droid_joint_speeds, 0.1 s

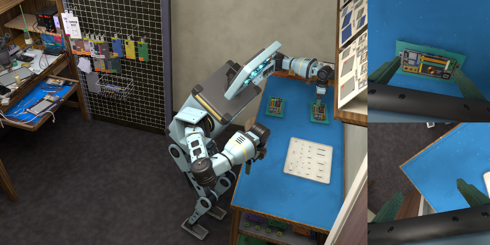R joints 129 51 -77 124 -71 103 -104, 389 -212 1057, 0 0 -100, 0 100 0, 110. L joints 90 91 -57 95 91 -96 28, 395 597 961, 0 1 -100, -42 91 1, 110. Torso joints 399. Base. Camera 850 -1358 2329, -47 60 -65, 79 61 0

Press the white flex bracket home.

[0.00, 0.01, 0.00, 0.01, 0.00, 0.00, 0.00, 0.00, 0.03, 0.12, 0.05, 0.20, 0.08, -0.07, 0.10, 0.00, 0.000, 0.000, 0.000, 0.00]
